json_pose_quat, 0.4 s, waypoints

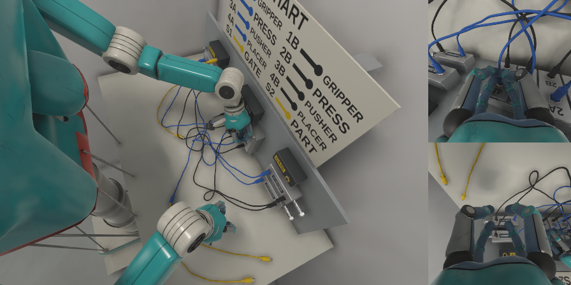R 332 -280 161, 44 1 -90, 63 71 31, 30, tips 0 -22 123, 22 0 123, 0 22 123, -22 0 123. L 512 -62 132, 17 -34 -92, -69 63 -36, 6, tips 0 6 121, 8 0 122, 0 -13 124, -14 0 123. Base. Camera 237 -331 764, 26 40 -88, 91 -40 9
{"right": {"position": [0.332, -0.280, 0.161], "rotation": [0.208, 0.369, 0.902, 0.088], "gripper": 0.030, "thumb": [0.000, -0.022, 0.123], "index": [0.022, 0.000, 0.123], "middle": [0.000, 0.022, 0.123], "ring": [-0.022, 0.000, 0.123]}, "left": {"position": [0.512, -0.062, 0.132], "rotation": [0.012, -0.385, 0.902, -0.195], "gripper": 0.006, "thumb": [0.000, 0.006, 0.121], "index": [0.008, 0.000, 0.122], "middle": [0.000, -0.013, 0.124], "ring": [-0.014, 0.000, 0.123]}, "base": [0.000, 0.000, 0.000]}

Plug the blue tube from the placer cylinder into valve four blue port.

{"right": {"position": [0.334, -0.280, 0.160], "rotation": [0.207, 0.369, 0.902, 0.088], "thumb": [0.000, -0.022, 0.122], "middle": [0.000, 0.022, 0.124]}, "left": {"position": [0.514, -0.062, 0.134], "rotation": [0.020, -0.385, 0.901, -0.199], "gripper": 0.000, "thumb": [0.000, -0.006, 0.113], "index": [-0.012, 0.000, 0.108], "middle": [0.000, 0.012, 0.107], "ring": [0.010, 0.000, 0.108]}}
